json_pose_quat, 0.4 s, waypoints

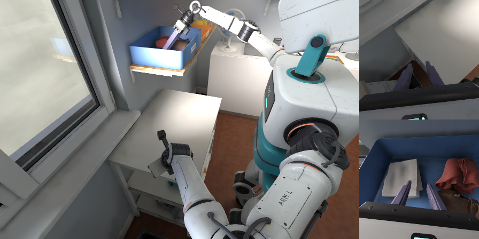R 691 -398 1172, 58 26 -77, 8 -96 -26, 51. L 489 218 917, 45 -27 -85, -52 -85 -1, 44. Base. Camera 254 578 1545, 27 -70 -66, -94 -34 -2
{"right": {"position": [0.691, -0.398, 1.172], "rotation": [0.137, -0.941, 0.003, -0.309], "gripper": 0.051}, "left": {"position": [0.489, 0.218, 0.917], "rotation": [0.072, 0.925, -0.261, 0.265], "gripper": 0.044}, "base": [0.000, 0.000, 0.000]}

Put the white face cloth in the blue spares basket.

{"right": {"position": [0.687, -0.393, 1.168], "rotation": [0.136, -0.941, 0.003, -0.310]}}
